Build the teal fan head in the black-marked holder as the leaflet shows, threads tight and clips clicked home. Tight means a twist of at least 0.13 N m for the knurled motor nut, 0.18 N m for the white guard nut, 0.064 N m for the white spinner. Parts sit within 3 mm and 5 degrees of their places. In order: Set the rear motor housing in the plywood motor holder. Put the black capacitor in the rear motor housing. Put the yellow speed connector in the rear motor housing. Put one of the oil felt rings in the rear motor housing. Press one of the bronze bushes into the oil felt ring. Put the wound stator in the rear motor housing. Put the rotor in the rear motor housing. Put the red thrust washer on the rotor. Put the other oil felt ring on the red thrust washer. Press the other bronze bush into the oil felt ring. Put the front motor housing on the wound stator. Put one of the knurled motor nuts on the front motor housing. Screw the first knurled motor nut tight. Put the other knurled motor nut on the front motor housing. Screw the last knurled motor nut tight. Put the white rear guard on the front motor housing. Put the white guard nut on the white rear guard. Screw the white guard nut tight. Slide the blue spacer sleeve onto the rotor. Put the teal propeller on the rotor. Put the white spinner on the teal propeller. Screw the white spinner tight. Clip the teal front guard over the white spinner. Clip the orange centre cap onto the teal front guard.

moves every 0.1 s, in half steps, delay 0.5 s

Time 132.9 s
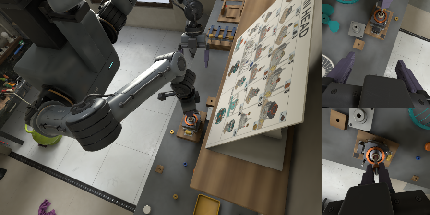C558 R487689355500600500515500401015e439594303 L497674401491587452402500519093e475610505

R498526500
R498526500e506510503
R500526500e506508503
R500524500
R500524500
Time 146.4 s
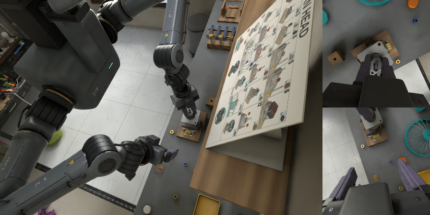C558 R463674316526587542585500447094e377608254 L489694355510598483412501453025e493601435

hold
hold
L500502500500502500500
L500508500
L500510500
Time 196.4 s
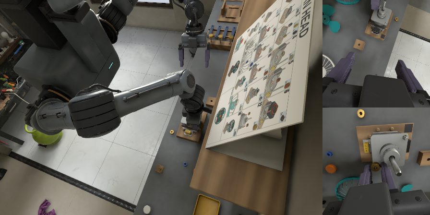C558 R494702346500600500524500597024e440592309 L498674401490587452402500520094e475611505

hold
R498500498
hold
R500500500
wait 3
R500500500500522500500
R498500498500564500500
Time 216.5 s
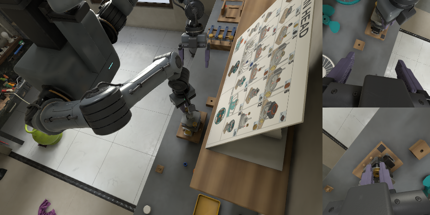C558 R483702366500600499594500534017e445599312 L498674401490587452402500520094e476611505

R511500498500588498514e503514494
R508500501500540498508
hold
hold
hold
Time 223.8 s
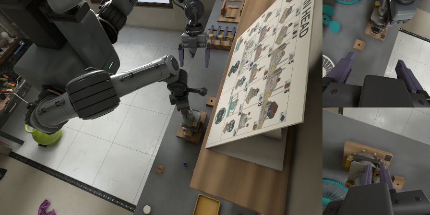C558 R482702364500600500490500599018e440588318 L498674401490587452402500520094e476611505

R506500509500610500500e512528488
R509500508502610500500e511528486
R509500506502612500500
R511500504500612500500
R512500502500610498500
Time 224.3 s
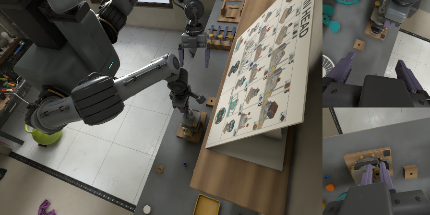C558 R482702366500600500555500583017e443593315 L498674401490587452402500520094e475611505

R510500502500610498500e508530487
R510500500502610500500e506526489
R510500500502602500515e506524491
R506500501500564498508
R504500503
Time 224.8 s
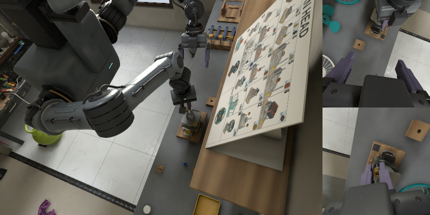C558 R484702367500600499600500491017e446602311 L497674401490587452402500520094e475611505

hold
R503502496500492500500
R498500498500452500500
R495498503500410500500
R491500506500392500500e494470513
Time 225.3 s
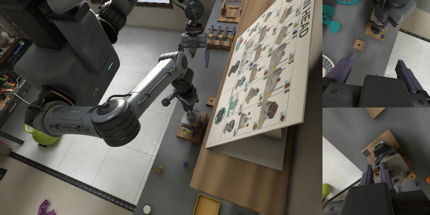C558 R486702366500600499562499421023e447607309 L497674401490587452402500520094e475611505

R489502504500390500500e491466515
R490500500500390500500e490468512
R490500498500388500500e490470510
R492500497500388500500e490470512
R493500495500390500500e488468512
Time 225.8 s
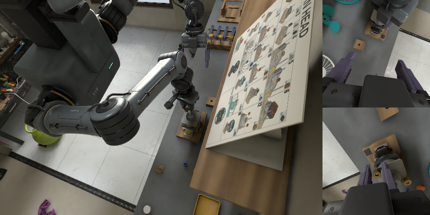C558 R485702367500600500591500458025e446603311 L498674401490587452402500520094e475611505

R493500495500390500500e486468512
R495500493500390500500e487470514
R498500491500390500500
R498498491500398500485
R499498494500436500500
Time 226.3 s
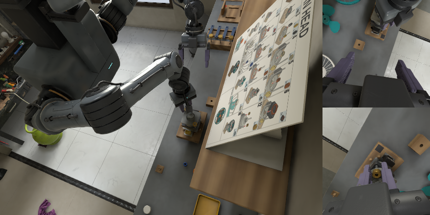C558 R483702367500600500580500560025e443594314 L498674401490587452402500520094e476611505

hold
hold
R502500500500500500500
hold
hold
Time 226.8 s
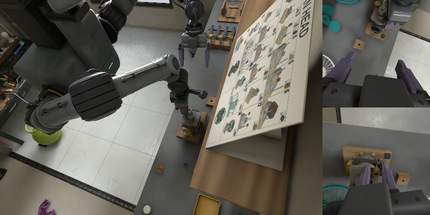C558 R482702365500600500494500600025e441588318 L498674401490587452402500520094e476611505

hold
R502500502502508498500
R501500506500548498500e503508492
R502500509500590500500
R504500511502606500500
R506500511502610500500e513530486
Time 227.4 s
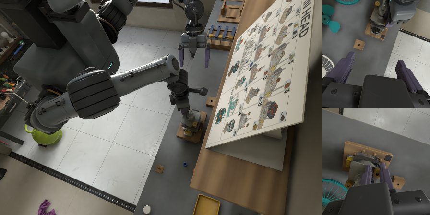C558 R482702364500600500490500600018e440588318 L498674401490587452402500520094e476611505

R508500510502612500500e512528490
R508500510502612500500e511530486
R511500508502610500500e511532486
R511500506500610498500e511534484
R511500504500612498500e511532486
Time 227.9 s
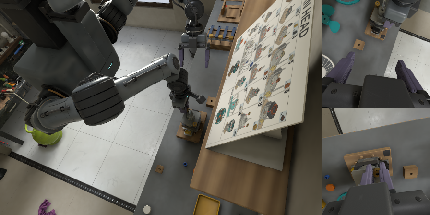C558 R482702366501600500555500584017e443593315 L498674401490587452402500520094e476611505

R512500502502612500500e508530487
R512500500502612498500e506530487
R510500500502604498515e506530487
R508500501502564498508
R506500503
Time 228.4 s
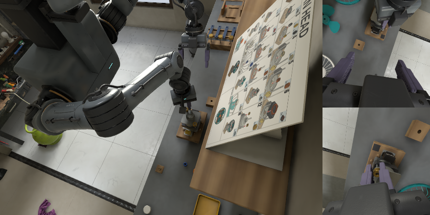C558 R484702367500600499600499492017e446602311 L497674401490587452402500520094e476611505

hold
hold
hold
R500500498500492500500
R496500501500452500500
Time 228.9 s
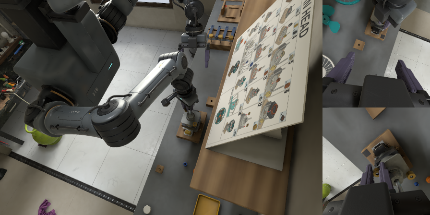C558 R485702366500600499562500421017e447607309 L497674401490587452402500520094e475611505

R493500505500410500500
R491500504500394500500e493468515
R491500502500390500500
R492500501500388500500
R490500498500390500500e490470512
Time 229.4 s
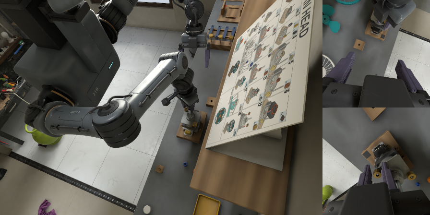C558 R486702366500600500568500427025e447607309 L498674401490587452402500520094e475611505

R491498496500390500500e487466514
R491498494500390500500e488468512
R493500493500390498500e488468512
R495502493500390500500e487470514
R496500491500390500500
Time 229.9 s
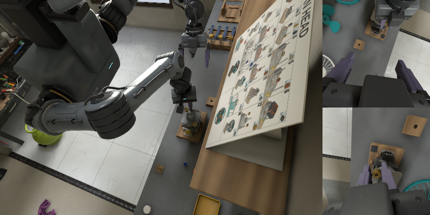C558 R484702367500600500598500521025e445598313 L498674401490587452402500520094e475611505

R498498491500396500500
R499500496500436500500
R500502500500480500500
R502500500
hold
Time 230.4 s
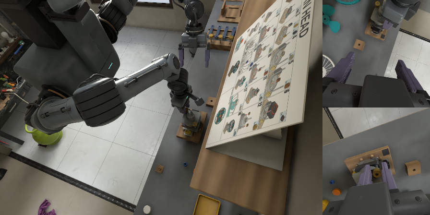C558 R482702365500600500529500596025e441590316 L498674401490587452402500520094e475611505

hold
R500500498500500500485
hold
hold
hold
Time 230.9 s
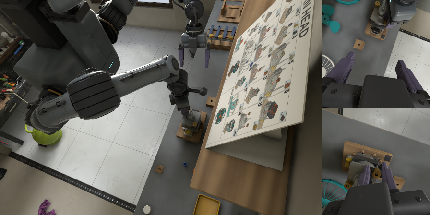C558 R482702365500600500490500600025e441588318 L498674401490587452402500520094e475611505

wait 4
R500500502500508500500
R501500506500548500500e503508494
R502500509500590500500
R504500509500606500500
R506500509502610498500e511526484
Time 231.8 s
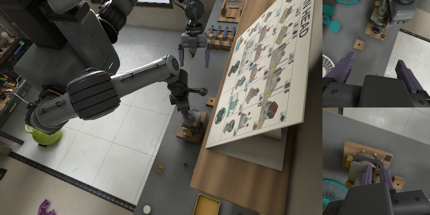C558 R482702364500600500490500600018e440588317 L498674401490587452402500520094e475611505

R507500507502612498500
R509500508500610500500
R509500506500610500500
R509500506502610500500e510530488
R510500502502610500500e508526489
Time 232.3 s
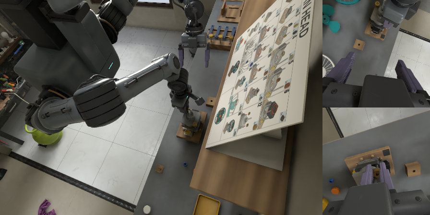C558 R482702366501600500564500577018e443593314 L498674401490587452402500520094e475611505

R510500502502610500500e508528489
R510500500500612498500
R509500498500602498515
R506500499502564500508
hold
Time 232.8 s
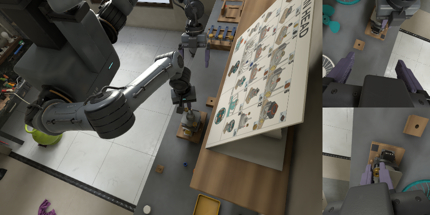C558 R484702367500600499598500481017e446602311 L498674401490587452402500520094e476611505

hold
R503502496498492498500
R498502500500452498500
R493500507500410500500e494472511
R493498505500392500500e493464517
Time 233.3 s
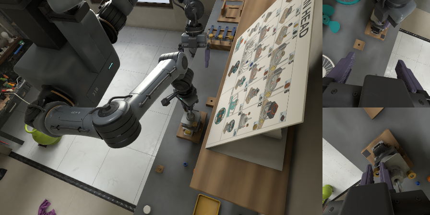C558 R486702367499600500562500421030e447608308 L498674401490587452402500520094e475611505

R491500502500388500500
R490500500500388500500
R490500500500390500500e489468514
R492500497500390500500e487464516
R493498495500390500500e487468514
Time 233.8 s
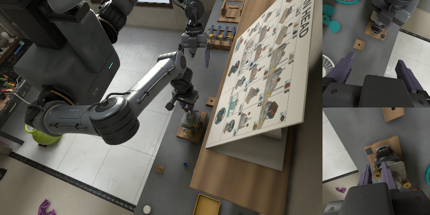C558 R485702367500600500595500467025e446603310 L498674401490587452402500520094e475611505

R493498493500390500500e488470512
R494500491500388500500e487470514
R498500491500388500500e487470516
R499498492500398498485e487474516
R499500496500438500500e492484509
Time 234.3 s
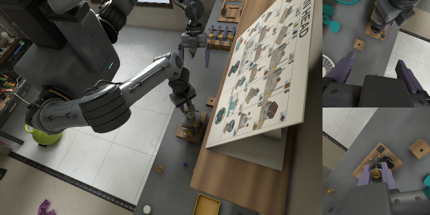C558 R483702367500600500574500567025e443595314 L498674401490587452402500520094e475611505

R498500498500480500500
hold
R500500500500500500500
hold
hold
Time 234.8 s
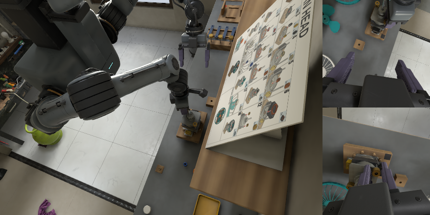C558 R482702365500600500491500600025e440588318 L498674401490587452402500520094e475611505

hold
R500500502500508500500
R501502504500548500500
R502502509502590500500
R502502511502606500500e513528484
R504502511500610500500e512526488
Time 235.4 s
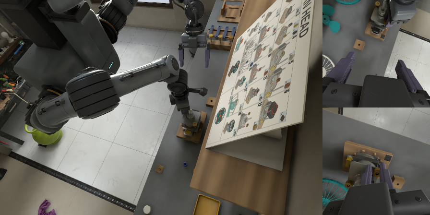C558 R482702364500600500490500600018e440588318 L498674401490587452402500520094e475611505

R506502509500612500500e513532486
R506502509502612500500e513536484
R509502508502612500500e511532486
R511502506502610500500e510532488
R511502504502612498500e510532488
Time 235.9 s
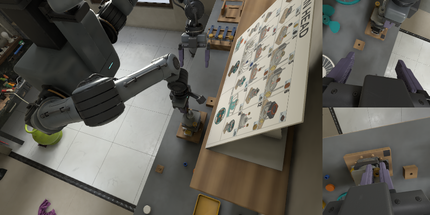C558 R482702366501600500555500584017e443593315 L498674401490587452402500520094e476611505

R512502502500612498500
R510502500502612498500
R510502500502604498514
R508502499502564500508
hold
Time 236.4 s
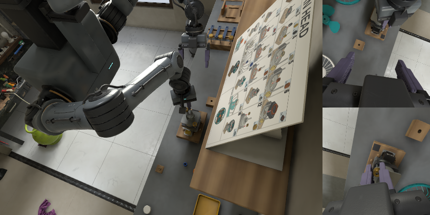C558 R484702367500600499600500492017e446602311 L497674401490587452402500520094e475611505

R504502503500504498500
hold
hold
R500500498500492500500e498492502
R498500502500452500500e497482508
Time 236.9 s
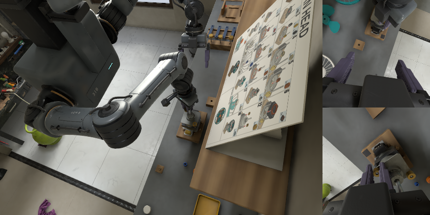C558 R485702366499600499562500422017e447608308 L497674401490587452402500520094e475611505

R495500505500410500500
R493500505500392500500e492468511
R491500502500388500500
R492500501500388500500
R492500501500390500500e490470510
